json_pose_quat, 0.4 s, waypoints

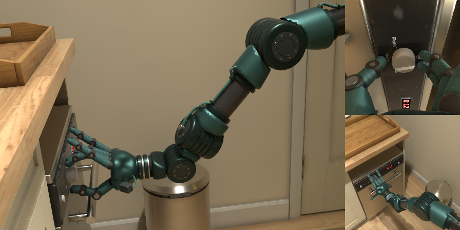R 93 -932 645, 0 -100 0, 0 0 100, 54, tips 0 -37 144, 35 101 131, 12 35 147, -12 35 147, -35 100 131. Camera 1041 -790 1113, -94 10 -34, 12 99 -6
{"arm": {"position": [0.093, -0.932, 0.645], "rotation": [0.707, 0.707, 0.000, 0.002], "gripper": 0.054, "thumb": [0.000, -0.037, 0.144], "index": [0.035, 0.101, 0.131], "middle": [0.012, 0.035, 0.147], "ring": [-0.012, 0.035, 0.147], "little": [-0.035, 0.100, 0.131]}}

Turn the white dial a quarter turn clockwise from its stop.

{"arm": {"gripper": 0.045, "thumb": [0.000, -0.033, 0.144], "index": [0.035, 0.103, 0.129], "middle": [0.012, 0.031, 0.147], "ring": [-0.012, 0.031, 0.147], "little": [-0.035, 0.103, 0.129]}}
